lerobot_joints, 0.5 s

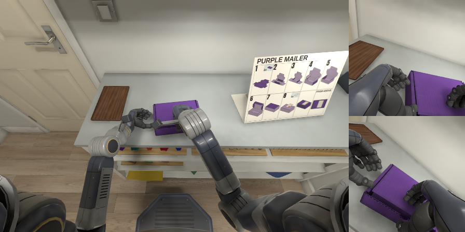R joints -24 13 -12 113 -13 -87 25, 436 -11 881, 7 6 -100, 99 13 7, 43, tips 15 18 124, 21 76 125, 4 74 125, -12 77 121, -28 78 109. L joints -10 -12 9 118 25 -49 40, 458 106 879, 34 -72 -61, -90 -43 1, 44, tips 15 -17 124, 21 -76 125, 4 -76 125, -12 -77 122, -28 -79 109. Torso joints 564. Base. Head 0 55. Camera 103 1 1414, 57 0 -82, 0 -100 0
{"right_j1.pos": -23.6, "right_j2.pos": 13.1, "right_j3.pos": -11.7, "right_j4.pos": 112.8, "right_j5.pos": -13.5, "right_j6.pos": -87.3, "right_j7.pos": 25.2, "right_grip.pos": 44, "right_thumb_x.pos": 15.4, "right_thumb_y.pos": 17.5, "right_thumb_z.pos": 124.3, "right_index_x.pos": 21.0, "right_index_y.pos": 75.9, "right_index_z.pos": 125.2, "right_middle_x.pos": 4.0, "right_middle_y.pos": 74.2, "right_middle_z.pos": 125.1, "right_ring_x.pos": -12.2, "right_ring_y.pos": 76.6, "right_ring_z.pos": 121.4, "right_little_x.pos": -27.7, "right_little_y.pos": 78.4, "right_little_z.pos": 109.0, "left_j1.pos": -9.8, "left_j2.pos": -12.3, "left_j3.pos": 9.1, "left_j4.pos": 117.5, "left_j5.pos": 25.0, "left_j6.pos": -48.6, "left_j7.pos": 39.7, "left_grip.pos": 46, "left_thumb_x.pos": 15.3, "left_thumb_y.pos": -17.2, "left_thumb_z.pos": 124.0, "left_index_x.pos": 21.3, "left_index_y.pos": -76.1, "left_index_z.pos": 125.3, "left_middle_x.pos": 4.3, "left_middle_y.pos": -75.9, "left_middle_z.pos": 125.1, "left_ring_x.pos": -12.3, "left_ring_y.pos": -76.6, "left_ring_z.pos": 121.9, "left_little_x.pos": -27.7, "left_little_y.pos": -79.0, "left_little_z.pos": 108.8, "t1.pos": 564.1, "forward.pos": 0.0, "left.pos": 0.0, "turn_left.pos": 0.0, "pan.pos": 0.1, "tilt.pos": 55.1}

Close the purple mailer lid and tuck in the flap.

{"right_j1.pos": -23.3, "right_j2.pos": 12.3, "right_j3.pos": -11.4, "right_j4.pos": 111.6, "right_j5.pos": -12.9, "right_j6.pos": -86.2, "right_j7.pos": 25.2, "right_grip.pos": 45, "right_thumb_x.pos": 15.5, "right_thumb_y.pos": 18.0, "right_thumb_z.pos": 124.4, "right_index_x.pos": 21.0, "right_index_y.pos": 75.9, "right_index_z.pos": 125.3, "right_middle_x.pos": 4.1, "right_middle_y.pos": 74.0, "right_middle_z.pos": 125.0, "right_ring_x.pos": -12.1, "right_ring_y.pos": 76.7, "right_ring_z.pos": 121.4, "right_little_x.pos": -27.6, "right_little_y.pos": 78.6, "right_little_z.pos": 109.0, "left_j1.pos": -9.9, "left_j2.pos": -12.3, "left_j3.pos": 9.0, "left_j4.pos": 117.1, "left_j5.pos": 24.6, "left_j6.pos": -48.2, "left_j7.pos": 39.6, "left_grip.pos": 46, "left_thumb_x.pos": 8.5, "left_thumb_y.pos": -17.1, "left_thumb_z.pos": 123.8, "left_index_x.pos": 21.4, "left_index_y.pos": -76.3, "left_index_z.pos": 125.4, "left_middle_x.pos": 3.4, "left_middle_y.pos": -76.2, "left_middle_z.pos": 125.2, "left_ring_x.pos": -12.7, "left_ring_y.pos": -76.3, "left_ring_z.pos": 122.0, "left_little_x.pos": -27.7, "left_little_y.pos": -79.0, "left_little_z.pos": 108.8, "t1.pos": 563.7, "forward.pos": 0.0, "left.pos": 0.0, "turn_left.pos": 0.0, "pan.pos": 0.1, "tilt.pos": 55.1}
